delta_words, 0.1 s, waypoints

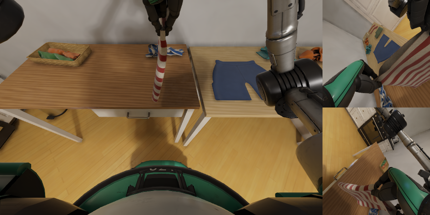R 2 129 317, 0 92 39, -100 0 0, 0, tips 15 38 126, 16 52 126, 7 45 63, -10 43 56, -22 42 51. L 0 126 504, 0 96 28, -100 0 0, 0, tips 17 -38 126, 17 -54 126, 6 -45 63, -10 -43 56, -22 -42 51. Base. Head 0 52. Camera 1307, 0 85 53, 100 0 0

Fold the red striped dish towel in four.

R left 1 tipaway 0 open 1t502523491i504480492m500500500r500500500l501500500 L left 1 away 1t500478491i504521491m500500500r500500499l501501501 B500500500 E505497
